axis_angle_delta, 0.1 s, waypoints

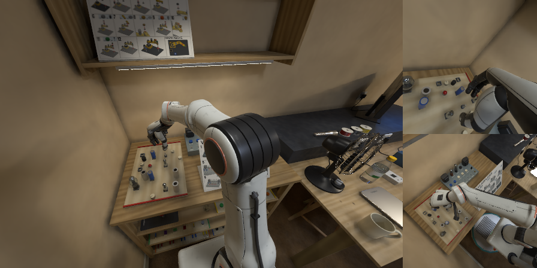R 657 210 1015, 1 -1 -100, 82 58 1, 56, tips 21 27 176, 34 105 178, 9 105 178, -14 57 94, -30 56 84. Base. Camera 25 134 1545, 77 -21 -61, -27 -96 0

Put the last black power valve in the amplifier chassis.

position: -3.9 5.0 -0.4; rotation: 0.01 0.05 1.00 9.4; gripper: 5.6; thumb: 0.0 0.0 0.0; index: 0.0 -0.1 0.0; ring: 0.0 0.0 0.0; little: 0.0 0.0 0.0
base: 0.0 0.0 0.0
